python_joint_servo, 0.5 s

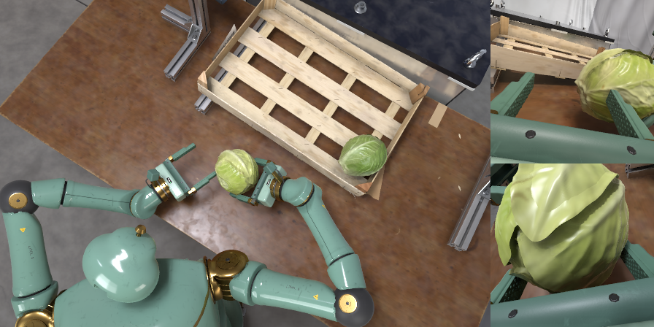R joints 78 132 -54 135 -21 47 -92, 464 -334 827, 52 66 -54, 78 -62 -1, 105. L joints 145 1 -111 116 1 -55 -36, 529 -228 865, 40 -92 0, -92 -40 1, 95. Torso joints 5. Camera 192 -272 1912, 28 -7 -96, -23 -97 0
right.servo_j([1.354, 2.298, -0.936, 2.363, -0.358, 0.823, -1.602])
right.gripper.move(0.105)
left.servo_j([2.524, 0.017, -1.931, 2.020, 0.014, -0.965, -0.636])
left.gripper.move(0.095)
torso.move(0.005)

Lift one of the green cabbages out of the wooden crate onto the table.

right.servo_j([1.411, 2.283, -1.134, 2.453, -0.365, 0.722, -1.698])
right.gripper.move(0.100)
left.servo_j([2.420, -0.027, -1.985, 2.045, -0.017, -1.088, -0.632])
left.gripper.move(0.096)
torso.move(0.006)
